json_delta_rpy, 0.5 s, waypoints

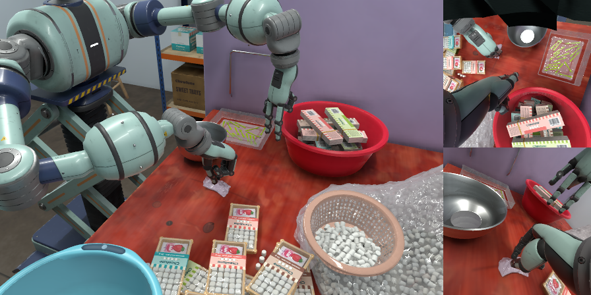R 541 -110 25, -1 -3 -100, 62 78 -3, 0, tips 15 38 125, 21 50 123, 5 35 74, -10 32 70. L 691 62 185, 49 56 -67, 38 56 74, 0, tips 55 -103 75, 27 -144 97, 5 -41 64, -18 -145 97. Camera 816 -736 575, -32 77 -55, 92 39 0

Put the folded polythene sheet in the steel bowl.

{"right": {"position": {"x": -36.8, "y": 41.2, "z": 105.3}, "rotation": {"roll": 3.3, "pitch": -2.2, "yaw": 0.1}, "thumb": {"thumb_x": 1.1, "thumb_y": 3.2, "thumb_z": -1.1}, "index": {"index_x": 0.0, "index_y": -3.4, "index_z": -1.8}, "middle": {"middle_x": 0.0, "middle_y": -0.7, "middle_z": 0.2}, "ring": {"ring_x": 0.0, "ring_y": 0.0, "ring_z": -0.1}}, "left": {"position": {"x": 0.1, "y": 0.0, "z": 0.0}, "index": {"index_x": 0.3, "index_y": 0.3, "index_z": 0.2}, "middle": {"middle_x": 0.0, "middle_y": -0.1, "middle_z": 0.0}, "ring": {"ring_x": 0.2, "ring_y": 0.6, "ring_z": -0.3}}}
